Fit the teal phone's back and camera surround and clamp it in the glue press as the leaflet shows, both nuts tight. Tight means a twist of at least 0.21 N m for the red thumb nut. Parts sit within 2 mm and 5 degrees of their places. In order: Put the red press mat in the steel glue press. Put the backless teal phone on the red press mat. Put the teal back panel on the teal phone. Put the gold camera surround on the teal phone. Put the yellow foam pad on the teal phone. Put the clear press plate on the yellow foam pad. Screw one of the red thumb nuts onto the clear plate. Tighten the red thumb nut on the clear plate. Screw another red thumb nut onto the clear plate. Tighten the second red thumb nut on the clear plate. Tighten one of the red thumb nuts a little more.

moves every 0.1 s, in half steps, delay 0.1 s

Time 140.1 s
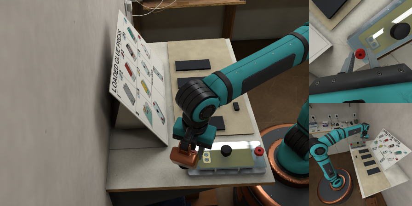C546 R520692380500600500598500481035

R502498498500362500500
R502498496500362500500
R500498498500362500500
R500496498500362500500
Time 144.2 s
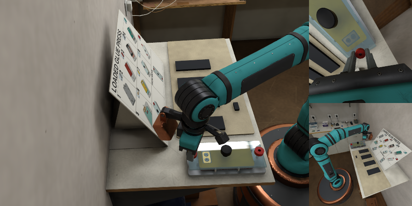C546 R520692380500600500444500417026

R504498504500638498500
R502498504500638498500
R502498504500638498500
R502498504500638498500
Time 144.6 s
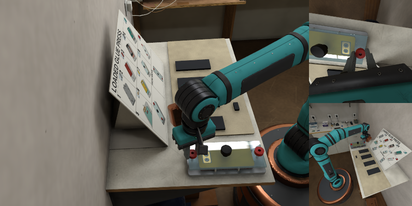C546 R520692380500600500402500482026

R500498504500636498500
R500498504500624500500
R500498504500606500500
R498498502500578500500
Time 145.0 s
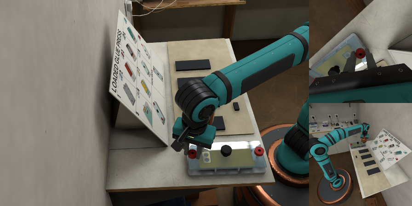C546 R520692380500600500415500553026

R498498502500550500514
R498498502500526500509
hold
hold
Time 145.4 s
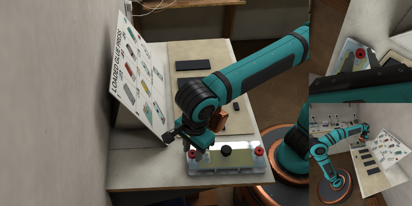C546 R520692380500600500434500575035

hold
hold
R498496500500458498500
R498496500500414498500
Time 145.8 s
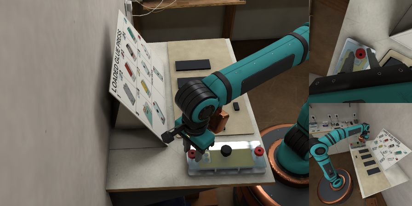C546 R520692380500600500432500573035

R498496500500378500500
R496498502500366500500
R498498502500364500500
R498498504500364500500
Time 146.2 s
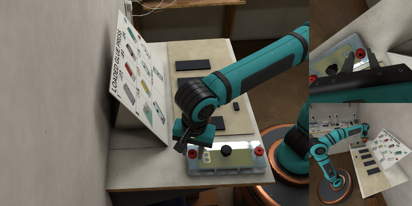C546 R520692380500600500401500511035

R498496502498364500500
R500498502498362500500
R500496502498362500500
R500498504500362500500
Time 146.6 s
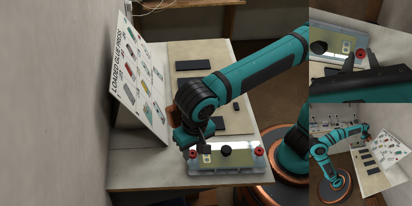C546 R520692380500600500422500438035

R500498504500364500500
R502498504500364500500
R502496502500364500500
R502496502500362502500
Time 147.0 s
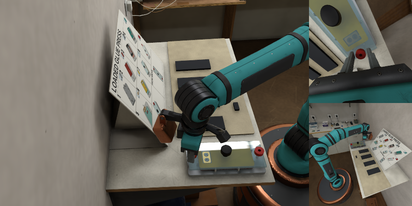C546 R520692380500600500488500401035

R502496502500362502500
R502498502500362500500
R502498500500364500500
R502498500500364500500
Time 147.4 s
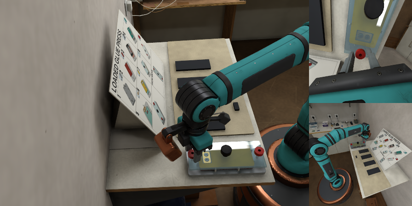C546 R520692380500600501562501421035

R502496500498364500500
R504496500500366500500
R502498498500376500500
R502498498500394500500
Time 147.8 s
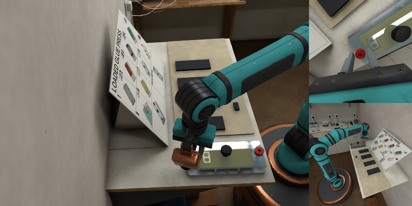C546 R520692380500600500599500485035

R502498496500422500500
R502496498500450500500
R502496498500474500500
hold
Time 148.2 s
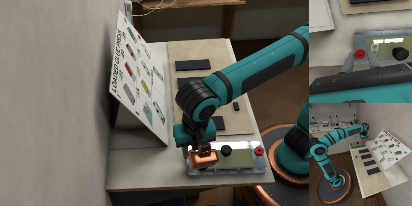C546 R520692380500600500598500522035

R500498498
R500498496500500500479
hold
hold
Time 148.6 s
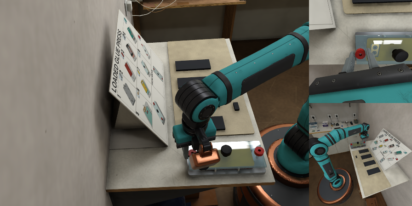C546 R520692380500600500597500523026

hold
R500498496500508500500
R500498496500546500500
R500498496500588500500
R500498496500622502500
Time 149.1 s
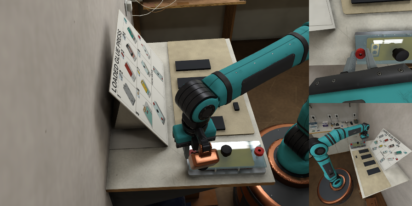C546 R520692380500600500599500511026

R502498496500638502500
R502498496500642502500
R502498498500644500500
R504498498500642500500
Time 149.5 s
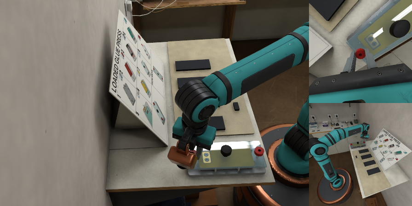C546 R520692380500600500580500440026

R504498498500644500500
R504498498500642500500
R504498500500642500500
R504498500498642500500
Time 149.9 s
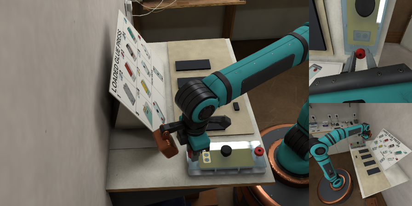C546 R520692380500600500512500401026

R504498502498642500500
R504498502498634500500
R504498502500622500500
R502498504500612500500
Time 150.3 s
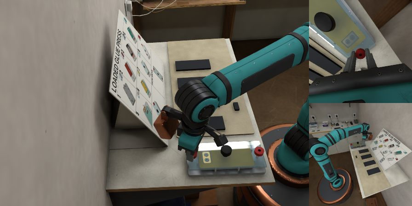C546 R520692380500600500438500421026

R502498504500604500500
R502498504500598500500
R500498504500592500500
R500498504500586500500
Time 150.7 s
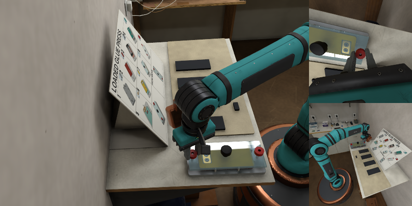C546 R520692380500600500405500468026

R500498504500580500500
R500498504500570500500
R498496504500558500500
R498496504500540500500
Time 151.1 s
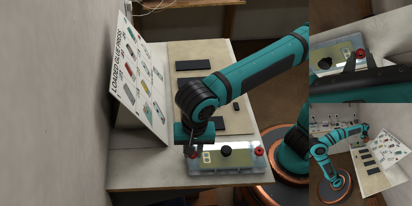C546 R520692380500600500401500510026

hold
hold
hold
hold
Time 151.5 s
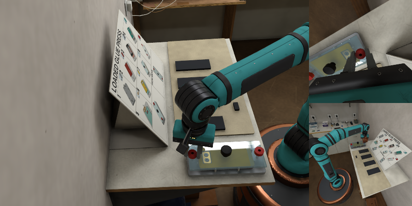C546 R520692380500600500403500522026

R498496504500502500514
hold
hold
hold
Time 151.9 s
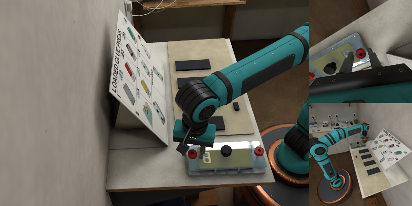C546 R520692380500600500403500523040

hold
R498498502
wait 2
R498478502500498500500
R498460504500492500500
R497450512500474500500
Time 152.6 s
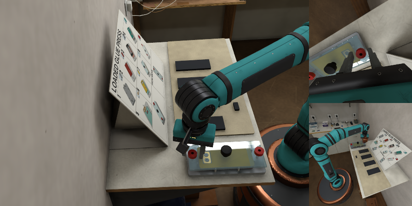C546 R520690380500600500402500522040

R495456520500454498500
R494468530500432500500
R496476536500416500500
R500484544500398500500
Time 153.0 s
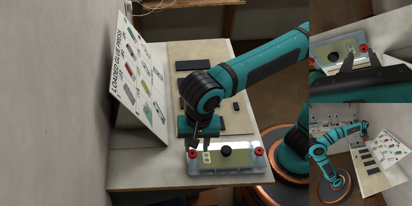C546 R524684380500600500401500490040

R507488550500384500500
R515492553500374500500
R523494551500368500500
R533496546500366500500
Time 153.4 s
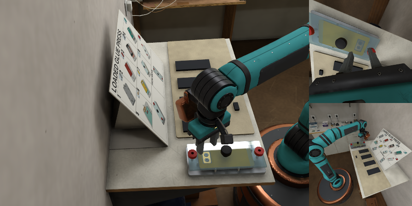C546 R532683380500600500430500429040

R540498540500366500500
R550498531500366500500
R553498521500366500500
R557498511500366500500
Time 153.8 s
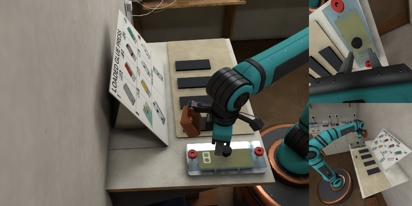C546 R541683380500600501498501400040

R558498501498366500500
R559498489498366500500
R557498477498366500500
R552498465500366500500
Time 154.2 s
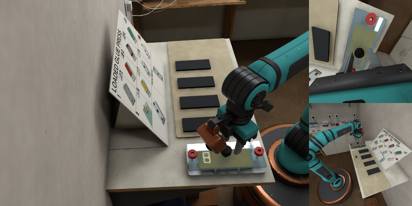C546 R550683381500600500568500427040

R546500456500366500500
R539500446500368500500
R527502440500370500500
R513504441500382500500
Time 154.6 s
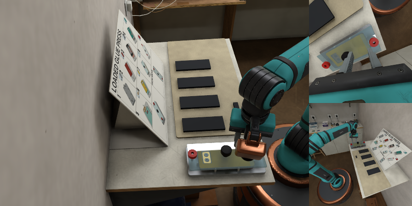C546 R560684381499600500600501494040

R503510448500398500500
R494520458498416500500
R492528466498432500500
R491534478498454500500
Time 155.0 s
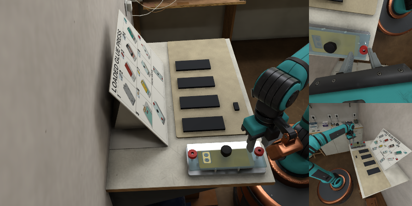C546 R568687381500600500589500545040

R493532486500474500500
R496524492
R498516496500496500500
hold
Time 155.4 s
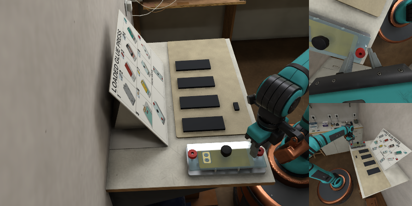C546 R569692381500600500583500555040

hold
hold
hold
R500498498500500500474
hold
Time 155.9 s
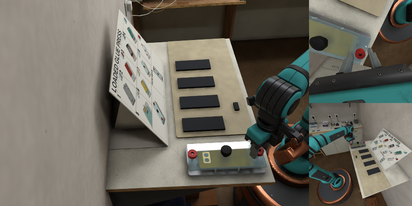C546 R569692381500600500583500555038

hold
hold
R500498496500524500500
R500498496500566500500
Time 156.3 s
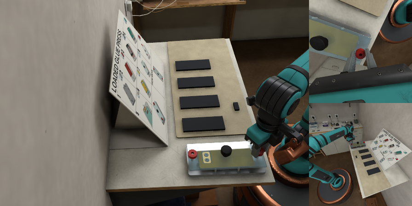C546 R569692381500600500584500554026

R500498496500606500500
R500498496500628500500
R500498496500636500500
R500498496500640500500
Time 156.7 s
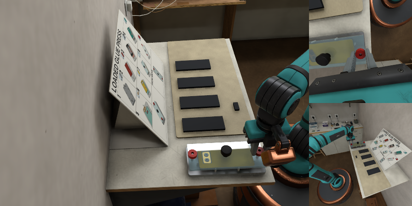C546 R569692381500600500600500493026

R502498496500640500500
R502498498500640500500
R502498498500640500500
R504498498500640500500
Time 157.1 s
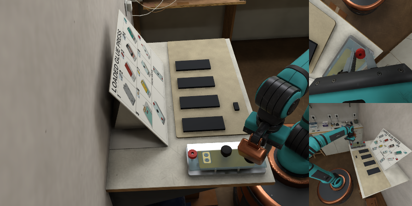C546 R569692381500600500565500424026

R504498500500640500500
R504498500500640500500
R504498500500640500500
R504498502500638500500
